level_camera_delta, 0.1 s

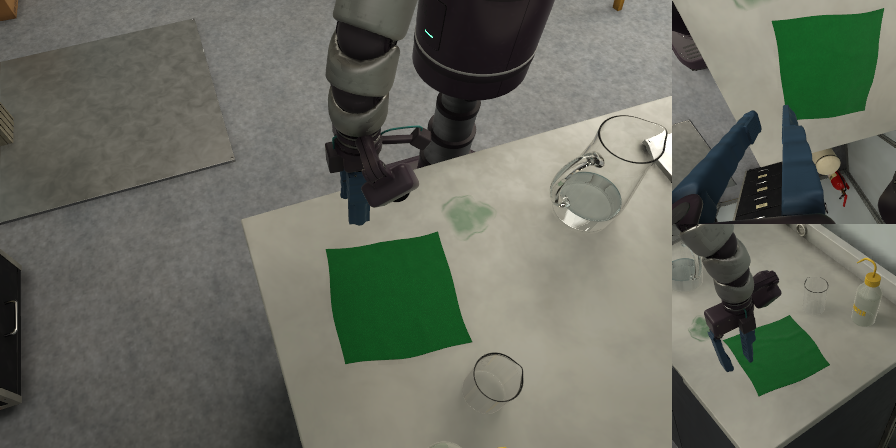R 20 729 460, 1 100 -8, 21 -8 -97, 41. Camera 1680, -2 85 52, 100 2 0

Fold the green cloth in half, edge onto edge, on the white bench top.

R534527479496504499497
